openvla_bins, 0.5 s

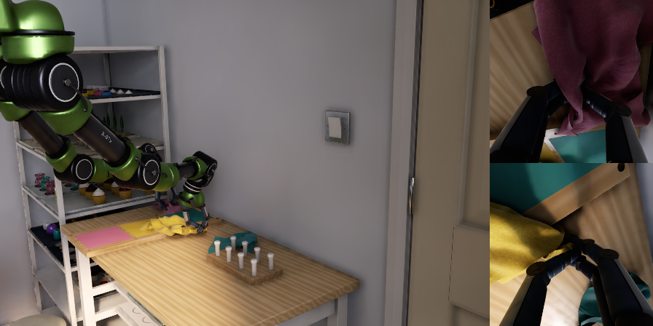R -156 229 1699, 23 91 35, 95 -29 13, 0, tips 0 6 140, 12 8 149, -12 -7 142. L -321 180 1975, 3 98 21, 97 -8 24, 0, tips 0 13 143, 12 2 144, -12 2 144. Base. Camera 1383, -3 -98 -21

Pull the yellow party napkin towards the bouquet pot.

128 128 128 128 128 128 0 128 128 128 128 128 128 128 128 128 123 126 135 128 128 128 0 128 128 128 128 128 128 128 128 128 128 128 128
